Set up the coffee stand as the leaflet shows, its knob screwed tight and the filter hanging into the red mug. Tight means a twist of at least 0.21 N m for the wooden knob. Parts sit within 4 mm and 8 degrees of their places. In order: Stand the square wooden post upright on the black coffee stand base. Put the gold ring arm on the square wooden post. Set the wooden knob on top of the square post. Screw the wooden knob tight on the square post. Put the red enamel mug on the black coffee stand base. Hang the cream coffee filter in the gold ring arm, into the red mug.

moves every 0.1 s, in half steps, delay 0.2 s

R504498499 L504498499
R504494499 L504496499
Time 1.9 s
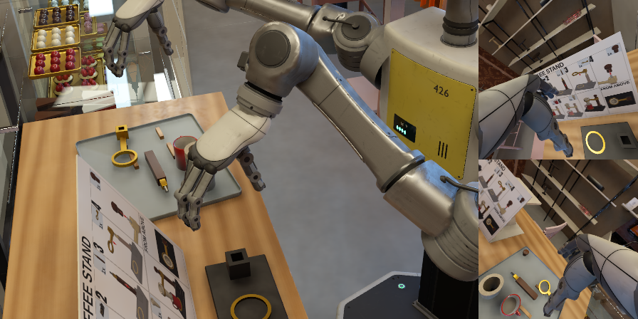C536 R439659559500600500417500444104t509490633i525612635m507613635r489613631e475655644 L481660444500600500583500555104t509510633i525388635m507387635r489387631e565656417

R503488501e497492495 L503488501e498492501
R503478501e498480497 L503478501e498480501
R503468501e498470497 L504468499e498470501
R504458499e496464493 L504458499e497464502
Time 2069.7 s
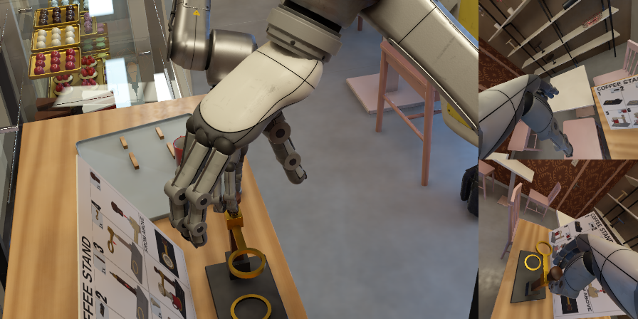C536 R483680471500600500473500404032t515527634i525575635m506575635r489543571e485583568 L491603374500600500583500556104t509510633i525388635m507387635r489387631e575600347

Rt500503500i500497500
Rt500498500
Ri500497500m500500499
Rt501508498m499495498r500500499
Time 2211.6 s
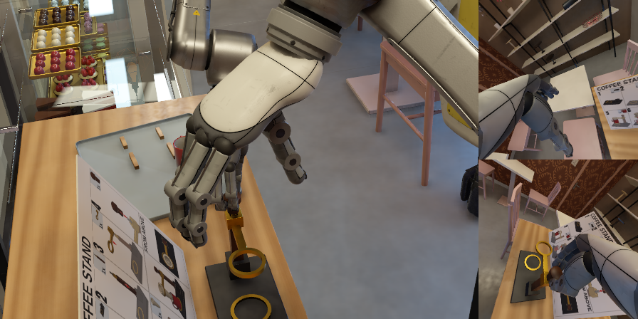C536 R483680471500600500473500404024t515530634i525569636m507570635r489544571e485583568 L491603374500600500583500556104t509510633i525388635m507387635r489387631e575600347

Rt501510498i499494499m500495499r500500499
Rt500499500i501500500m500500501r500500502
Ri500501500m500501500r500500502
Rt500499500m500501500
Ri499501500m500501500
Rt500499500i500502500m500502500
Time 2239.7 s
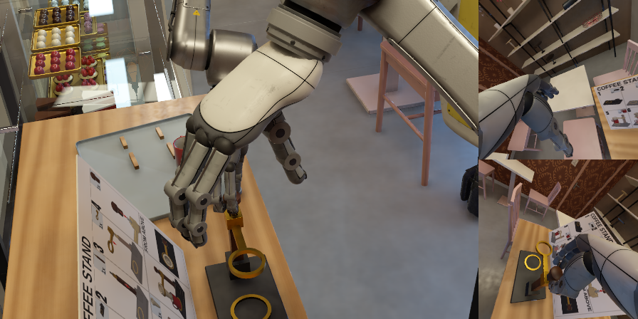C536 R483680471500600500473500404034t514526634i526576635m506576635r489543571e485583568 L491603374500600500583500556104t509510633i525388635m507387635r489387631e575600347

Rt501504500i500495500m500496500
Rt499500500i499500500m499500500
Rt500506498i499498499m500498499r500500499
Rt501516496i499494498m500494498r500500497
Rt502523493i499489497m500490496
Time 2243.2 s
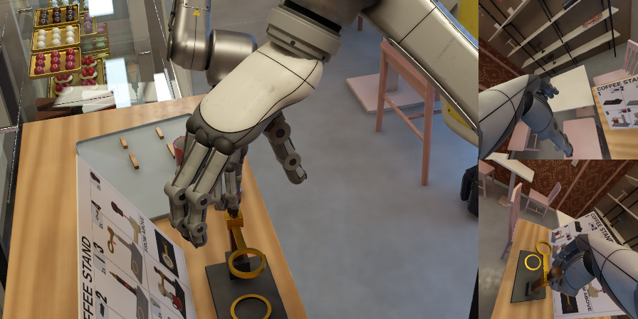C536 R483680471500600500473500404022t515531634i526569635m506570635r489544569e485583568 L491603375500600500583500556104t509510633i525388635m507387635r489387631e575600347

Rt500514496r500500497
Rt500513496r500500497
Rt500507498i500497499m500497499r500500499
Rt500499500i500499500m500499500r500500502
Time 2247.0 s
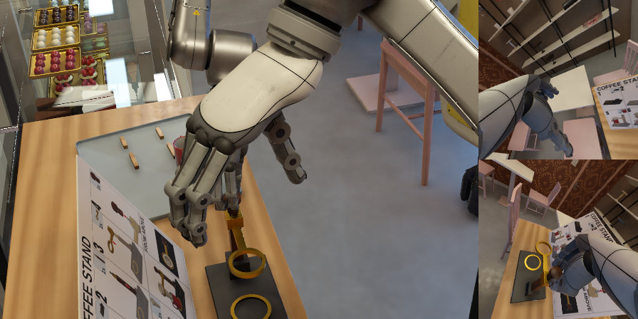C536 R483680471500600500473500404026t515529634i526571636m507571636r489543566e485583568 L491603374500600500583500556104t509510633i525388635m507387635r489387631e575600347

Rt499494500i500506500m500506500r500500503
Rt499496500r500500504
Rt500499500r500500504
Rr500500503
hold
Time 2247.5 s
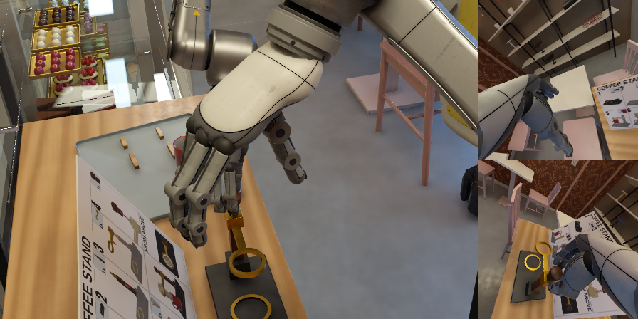C536 R483680471500600500473500404037t514524634i526576636m507577636r489543569e485583568 L491603374500600500583500556104t509510633i525388635m507387635r489387631e575600347

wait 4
Rt501504500i500496500m500496500
Rt501505500i500494500m500494500
Rt501505500i500494500m500494500
Rt501504500i500495500m500495500
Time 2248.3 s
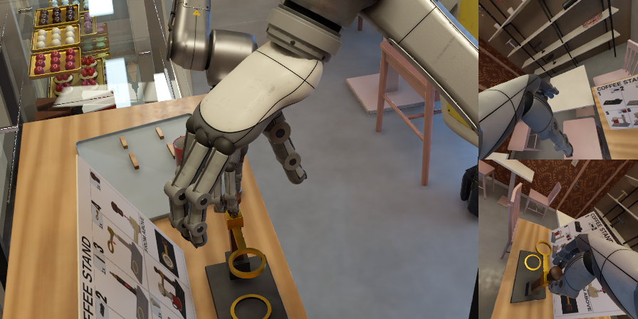C536 R483680471500600500473500404030t515527634i526573636m507574636r489543571e485583568 L491603374500600500583500556104t509510633i525388635m507387635r489387631e575600347

Rt500501500i500499500m500499500
Rt501509498i499496499m499495498r500500499
Rt501518495i499492497m499492496r500500497
Rt502520494i498491497m499491496
Rt501519494i499490497m500491496r500500497
Rt501518495m500491497r500500497
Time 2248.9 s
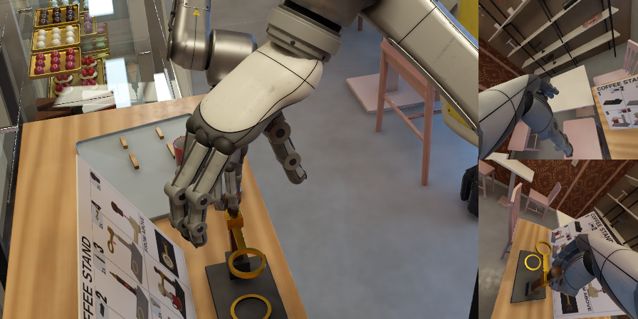C536 R483680471500600500473500404022t515531634i526569635m506569635r489543569e485583568 L491603375500600500583500556104t509510633i525388635m507387635r489387631e575600347

Rt501517495r500500497
Rt501517495r500500497
Rt501516496i498492498m500492498r500501497
Rt500508498i499496499m500496499r500500499
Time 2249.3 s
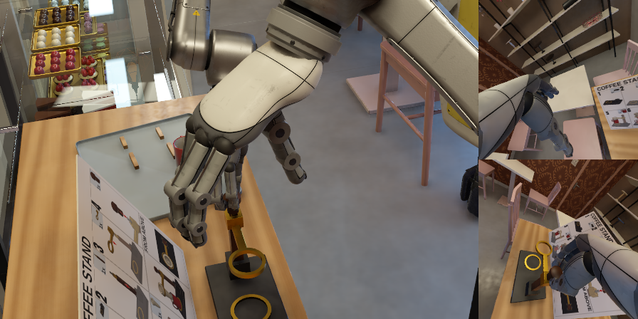C536 R483680471500600500473500404022t515531634i526568635m507569635r489543565e485583568 L491603375500600500583500556104t509510633i525388635m507387635r489387631e575600347

Rt500501500i501500500m500500499r500500502
Rt500499500i500501500m500501500
Ri500501500
Ri500501500m500501500
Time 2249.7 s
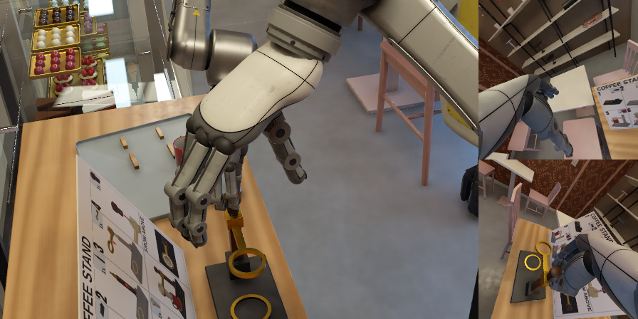C536 R483680471500600500473500404025t515529634i526570635m507570635r489544566e485583568 L491603374500600500583500556104t509510633i525388635m507387635r489387631e575600347

Rt500499500i500501500
Rt499496500i500505500m500506500
Rt499494500i500506500m500506500r500500503
Rt499496500r500500504
Rt500499500i499502500m500501500r500500504
hold
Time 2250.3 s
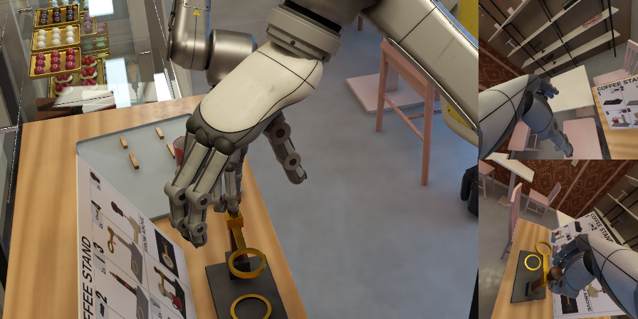C536 R483680471500600500473500404036t514524634i526576635m507577635r489544568e485583568 L491603374500600500583500556104t509510633i525388635m507387635r489387631e575600347

Rr500500502
Rr500500501
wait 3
Rt501504500i500496500m500496500
Rt501505500i500495500m500495500
Rt501505500i500495500m500495500
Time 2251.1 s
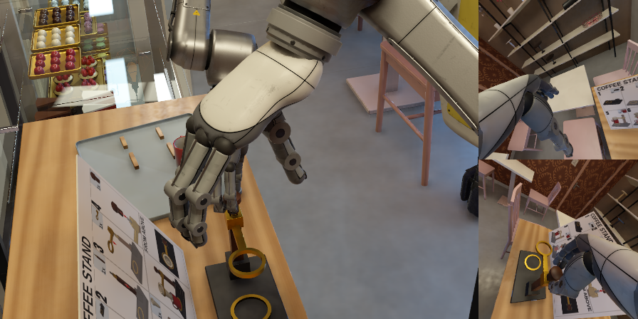C536 R483680471500600500473500404036t514525634i525576635m507576635r489544571e485583568 L491603374500600500583500556104t509510633i525388635m507387635r489387631e575600347

Rt501504500i500495500m500495500
Rt500502500i500499500m500499500
Rt501510497i500496498m500496498r500500498
Rt502519494i499492497m500492496r500500497
Rt502521493i499491497m500491496r500500497
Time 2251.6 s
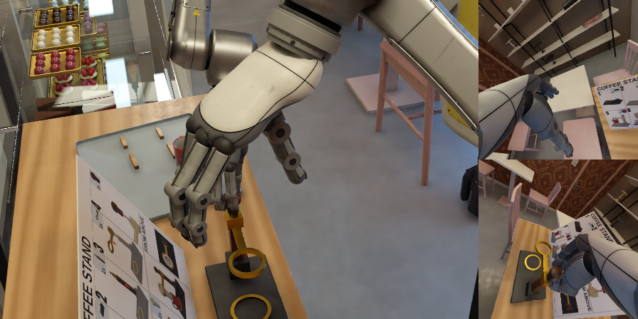C536 R483680471500600500473500404025t515530634i525570635m507570635r489544571e485583568 L491603375500600500583500556104t509510633i525388635m507387635r489387631e575600347

Rt502520493i498491497m499491496r500500497
Rt501520493i498490497r500500497
Rt501520493m499490496r500500497
Rt501520493r500500497
Rt501520493r500501497
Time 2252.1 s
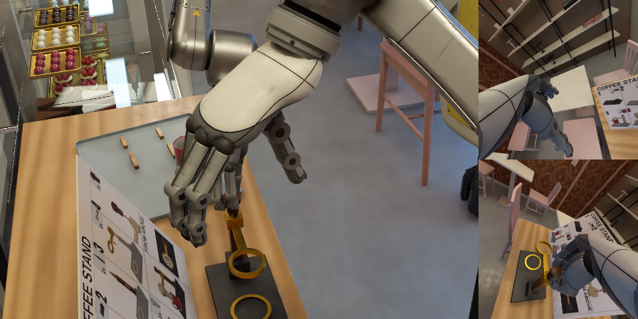C536 R483680471500600500473500404022t516532633i525569635m506570634r489544566e485583568 L491603375500600500583500556104t509510633i525388635m507387635r489387631e575600347

Rt500510498i499495499m500495499r500500499
Rt500501500i500501500m500501500r500500502
Rt500499500
Ri500501500
Rt500500499i500501500m500501500
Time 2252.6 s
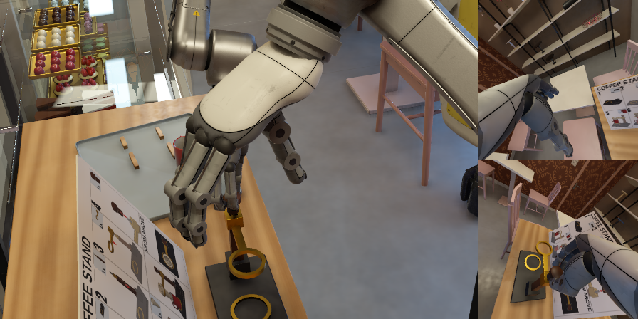C536 R483680471500600500473500404023t515531634i525570635m506570635r489544564e485583568 L491603375500600500583500556104t509510633i525388635m507387635r489387631e575600347

Rt500500499
Rt500497500i500504500m500504500
Ri500502500
hold
Rt500498500i500501500r500500502
Ri500502500m501501500r500499504
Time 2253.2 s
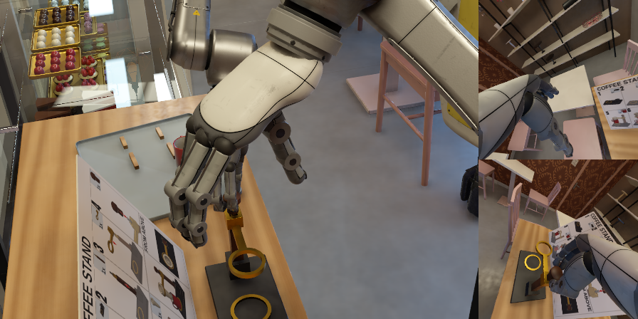C536 R483680471500600500473500404031t515527633i525574635m506575635r489544566e485583568 L491603374500600500583500556104t509510633i525388635m507387635r489387631e575600347

Rt500499501m501502501r500500504
Rt500499501i500502501r500500503
Rr500500502
Rt500503500i500498500m500497500
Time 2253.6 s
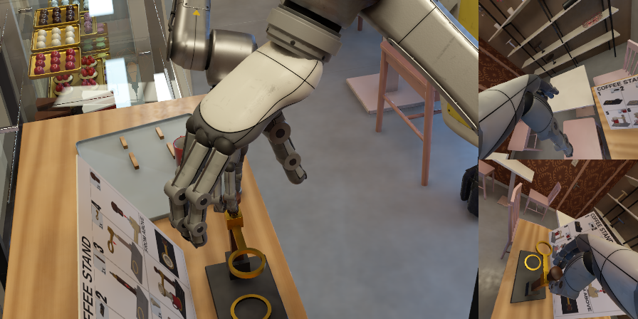C536 R483680471500600500473500404036t514525634i525576636m507577636r489543571e485583568 L491603375500600500583500556104t509510633i525388635m507387635r489387631e575600347

Rt501506500i500494500m500494500
hold
Rt501505500i500495500m500495500
Rt500502499i500499499m500499499
Rt501511497i500496499m500495498r500501498
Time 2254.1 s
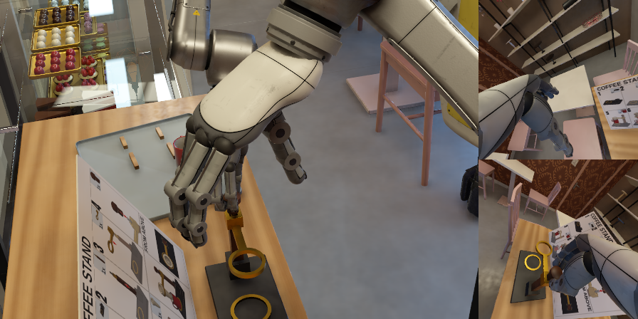C536 R483680471500600500473500404024t515530634i525570635m507571635r489543571e485583568 L491603375500600500583500556104t509510633i525388635m507387635r489387631e575600347

Rt502519494i499492497m499491496r500500497
Rt502522493i499491497m499490496r500500497
Rt502521493i499491497r500500497
Rt502522493i499490497m500489496r500500497
Rt502522493r500500497
Rt502522493i498490497r500500497
Rt501521493m500490496r500501497
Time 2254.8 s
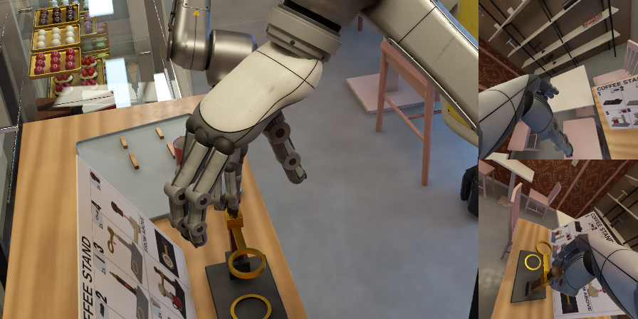C536 R483680471500600500473500404021t516532634i526569635m506570635r489544566e485583568 L491603375500600500583500556104t509510633i525388635m507387635r489387631e575600347

Rt501511497i499495499m500495498r500500499
Rt500501500i501500500m499500500r500500502
Rt500499500m500501500
Ri500501500
Rt500500499i500501500m500501500
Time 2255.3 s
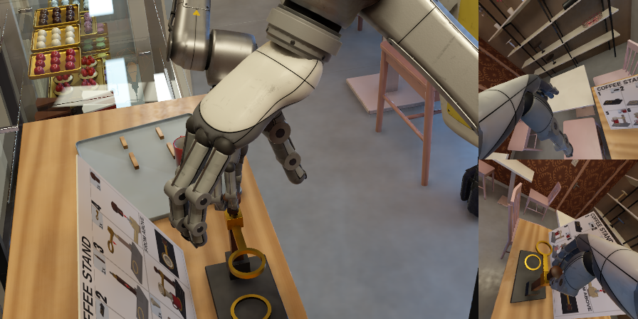C536 R483680471500600500473500404023t515531634i526570635m507570635r489544564e485583568 L491603375500600500583500556104t509510633i525388635m507387635r489387631e575600347

Rt500500499i500502500m500501500
Rt499497500i500504500m500505500
Rt499496500i500503500m500504500
hold
Ri500502500m500501500r500499502
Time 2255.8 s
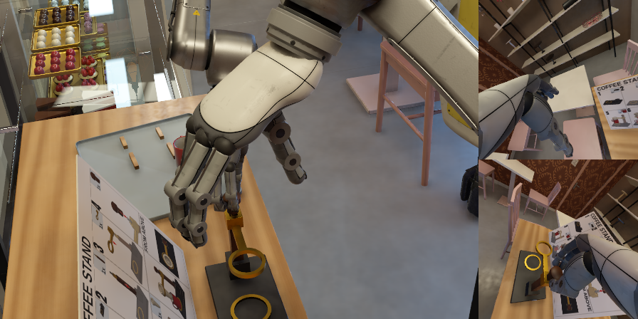C536 R483680471500600500473500404031t515527634i526574635m506575635r489544566e485583568 L491603374500600500583500556104t509510633i525388635m507387635r489387631e575600347

Ri499502500m500501500r500499504
Rr500500504
Rr500500503
Ri500501500
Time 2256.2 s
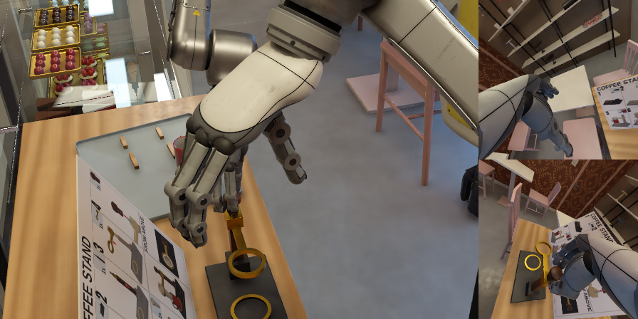C536 R483680471500600500473500404035t514525633i526576635m506576635r489543569e485583568 L491603374500600500583500556104t509510633i525388635m507387635r489387631e575600347

Rt500502501i500498501m500497500r500500502
Rt500503501i500497501m500495500r500500501
Rt501504500i500496500
Rt501505500i500494500m500495500
Rt501505500
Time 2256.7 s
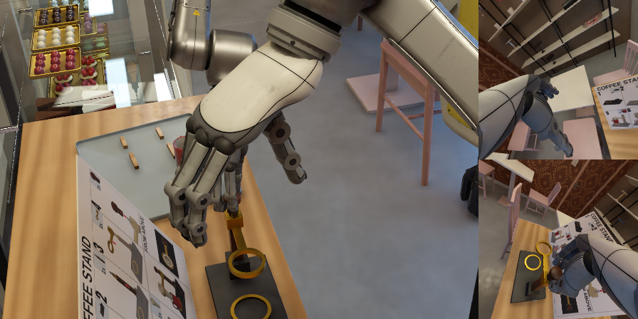C536 R483680471500600500473500404029t515528634i525573636m506572635r489543571e485583568 L491603374500600500583500556104t509510633i525388635m507387635r489387631e575600347

Rt500501500
Rt500507498i499497499m500497499r500500499
Rt501516495i499493497m500493497r500500497
Rt501518494i499492497m500492496
Rt501513496i499494498m500494497r500500497
Rt501512497m500493498r500500497
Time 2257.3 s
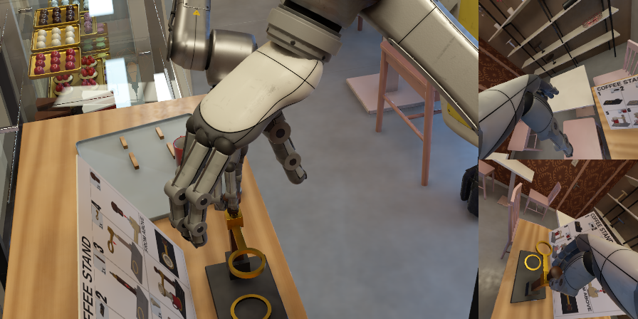C536 R483680471500600500473500404022t515531634i525569635m506570635r489543569e485583568 L491603374500600500583500556104t509510633i525388635m507387635r489387631e575600347

Rt500506499i500497499m500497499r500500499
Rt500501500i501500500m500500501r500500502
Rt500500499i500501500m500501500r500500502
Rt500500499
Rt500499500i499501500m500501499
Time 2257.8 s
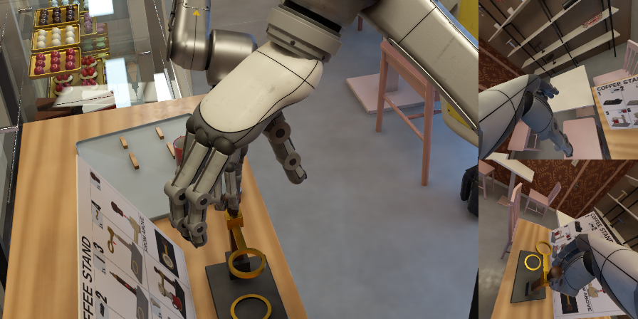C536 R483680471500600500473500404024t515530634i526570635m507570635r489543568e485583568 L491603374500600500583500556104t509510633i525388635m507387635r489387631e575600347

Ri500502500m500501500
Rt499496500i500504500m500505500
Rt500497500m500504500
Ri500503500m500504500r500500501
Ri500502500r500500502
Ri500502500
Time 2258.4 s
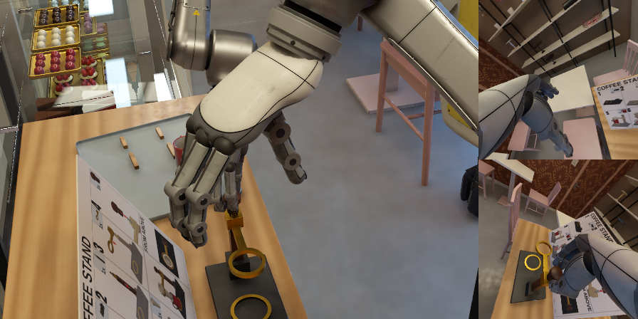C536 R483680471500600500473500404033t515526634i526574635m507575635r489543569e485583568 L491603374500600500583500556104t509510633i525388635m507387635r489387631e575600347

hold
Rr500500501
hold
Rt500502500i500497500m500497500
Rt501503500i500496500m500495500
Ri500496500
Rt500503501i500496500m500495500
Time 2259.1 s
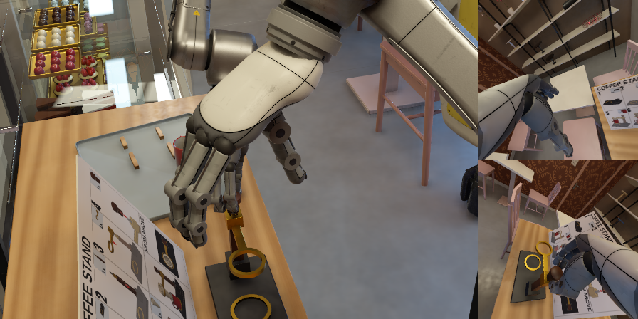C536 R483680471500600500473500404031t515527634i526574635m507574635r489543571e485583568 L491603374500600500583500556104t509510633i525388635m507387635r489387631e575600347

Ri500496500
Rt500503500
Rt500503499i500499500
Rt501510497i499497499m500496498r500501498
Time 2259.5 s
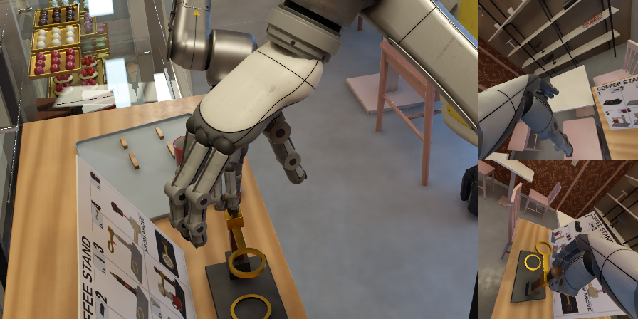C536 R483680471500600500473500404025t515529634i526570635m507570635r489543571e485583568 L491603374500600500583500556104t509510633i525388635m507387635r489387631e575600347

Rt501515496i499494498m500493497r500500497
Rt501515496r500500497
Rt501515496i499493498m500492497r500500497
Rt500508498i499496499m500496499r500500499
Rt500499500i500501500m499500500r500500502
Rm500501500
Rt500499500i500501500m500501500
Ri500501500m500501500
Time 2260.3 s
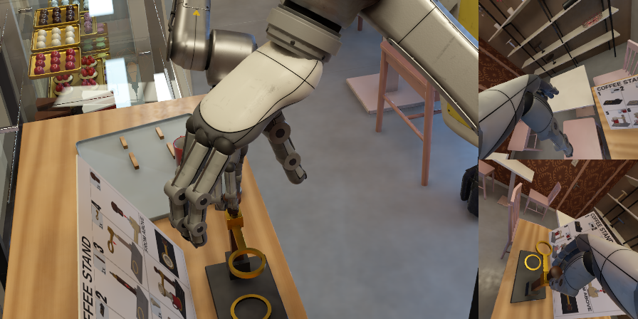C536 R483680471500600500473500404025t515529634i525570635m506570635r489543569e485583568 L491603374500600500583500556104t509510633i525388635m507387635r489387631e575600347

Rt500499500i500502500m500502500
Rt499496500i500504500m500505500
Rm500504500
Ri500503500m500503500
Rt500499500i500502500r500500501
Ri500502500m500501500
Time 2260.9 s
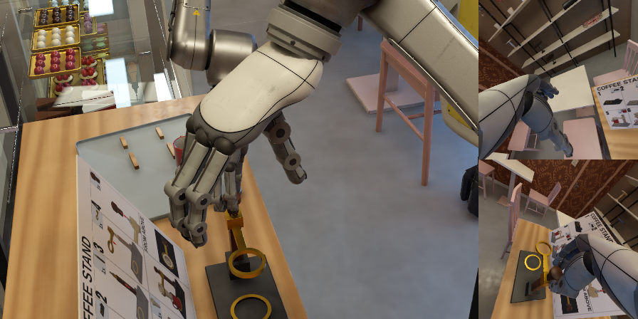C536 R483680471500600500473500404034t514525634i525575635m507575635r489544570e485583568 L491603374500600500583500556104t509510633i525388635m507387635r489387631e575600347

Rr500500501
Rr500500501
hold
Rt500503500i500497500m500497500
Rt501504500i500496500m500495500
Rt501504500i500496500
Rt501504500i500496500m500495500
Ri500496500
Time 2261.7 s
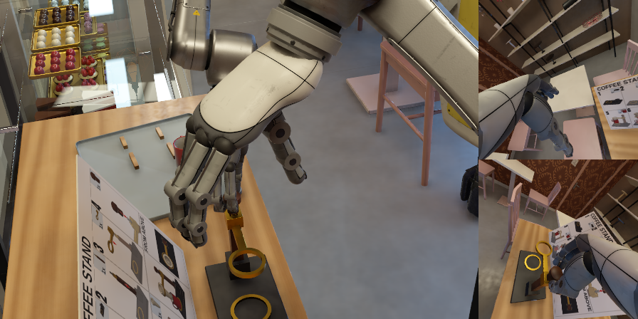C536 R483680471500600500473500404029t515528634i525573635m507573635r489543571e485583568 L491603374500600500583500556104t509510633i525388635m507387635r489387631e575600347

Rt500499500i500501500m501500500
Rt500507498i500498499m500497498r500500499
Rt501515496i499494498m500493497r500500497
Rt501516496
Rt501515496r500500497
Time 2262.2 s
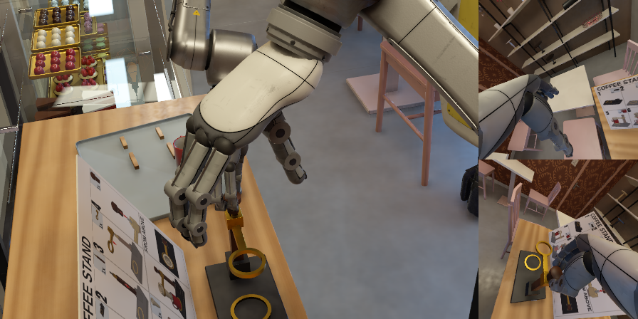C536 R483680471500600500473500404024t515530634i526570635m507570635r489544571e485583568 L491603374500600500583500556104t509510633i525388635m507387635r489387631e575600347

Rt501515496i499494498m499492497r500500497
Rt501515496r500500497
Rt501515496r500500497
Rt501515496i499494499r500501497
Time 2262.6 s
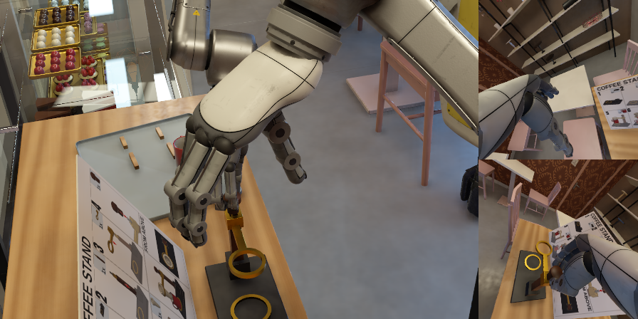C536 R483680471500600500473500404022t515531634i525570635m507570635r489544567e485583568 L491603375500600500583500556104t509510633i525388635m507387635r489387631e575600347

Rt501515496m500493498r500501497
Rt500508498i500497499m500496499r500500499
Rt500499500i500500499m500499500r500499502
Ri500501500m500501500
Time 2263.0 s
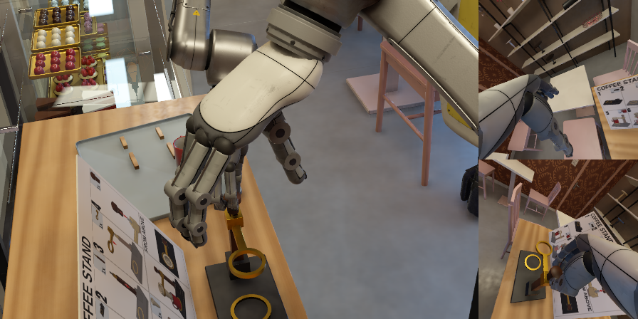C536 R483680471500600500473500404022t515531634i525569635m506569635r489544563e485583568 L491603375500600500583500556104t509510633i525388635m507387635r489387631e575600347

Ri500501500
Rt500500499i500501500m500501500
Rt500499500i500502500m500502500
Rt500497500i500504500m500504500
Ri500502500
Ri500501500m500503500r500500501
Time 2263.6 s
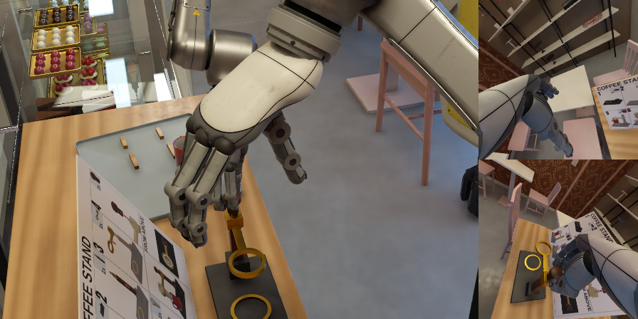C536 R483680471500600500473500404029t515528634i525573635m506572635r489543565e485583568 L491603374500600500583500556104t509510633i525388635m507387635r489387631e575600347

Rt500498500i500501500m500502500r500500504
Ri500502501r500500505
Rm501501500
Ri500502501r500500502
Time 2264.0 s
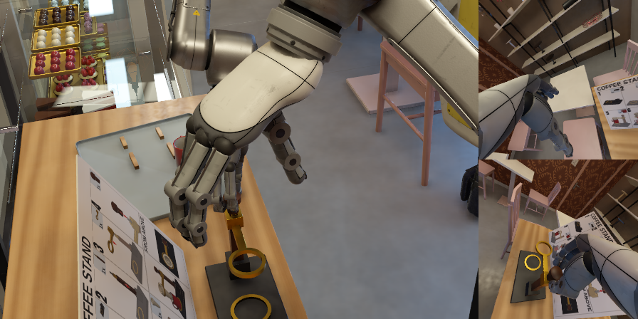C536 R483680471500600500473500404034t514525634i526575635m506576635r489543569e485583568 L491603374500600500583500556104t509510633i525388635m507387635r489387631e575600347

Ri500501500r500500501
Rt500502501i500496500m500497500r500500501
Rt501504501i500494500m500495500
hold
Rt501505500i500496500m500495500
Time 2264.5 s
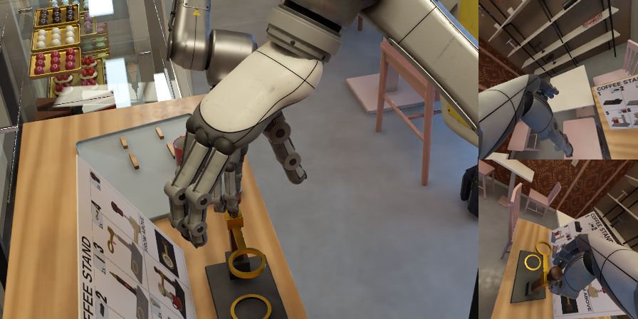C536 R483680471500600500473500404031t515527634i526573636m507574635r489543571e485583568 L491603374500600500583500556104t509510633i525388635m507387635r489387631e575600347

Rt500504499m500499499
Rt501512497i499494498m500495498r500500498
Rt502520494i499490497m499491497r500500497
Rt502521494i499490497m499490497r500500497
Rt501514496i499493498m500494498r500500497
Rt501513496r500500497
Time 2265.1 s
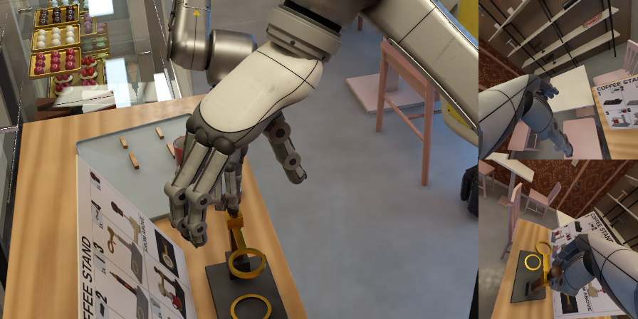C536 R483680471500600500473500404022t515531634i526569635m507569635r489543569e485583568 L491603375500600500583500556104t509510633i525388635m507387635r489387631e575600347

Rt501512497i499494498m500495498r500500497
Rt500511497m500496498r500500497
Rt500511498i499495499r500501497
Rt500506499i499497500m500498500r500500499
